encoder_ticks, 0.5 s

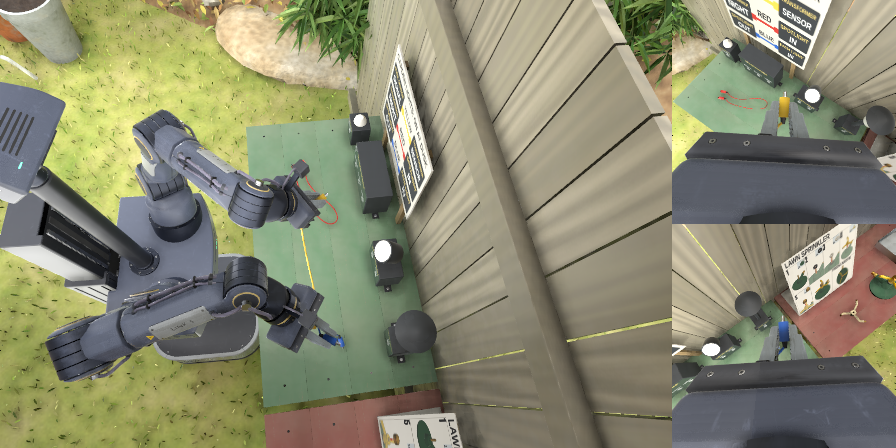R joints -8 3 11 75 -49 75 43, 500 -325 497, 58 -34 -74, -51 -86 0, 14. L joints -58 39 -12 50 -48 96 72, 503 -19 485, 56 37 -74, 55 -84 0, 14. Torso joints 522. Base. Camera 471 -425 1315, 8 38 -92, 100 -9 5
1962,2083,2169,2905,1490,2906,2536,14,1383,2496,1911,2613,1505,3139,2862,14,522,0,0,2048

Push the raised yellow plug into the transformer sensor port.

1950,2091,2181,2826,1495,2943,2470,0,1382,2474,1913,2574,1492,3150,2788,0,522,0,0,2048
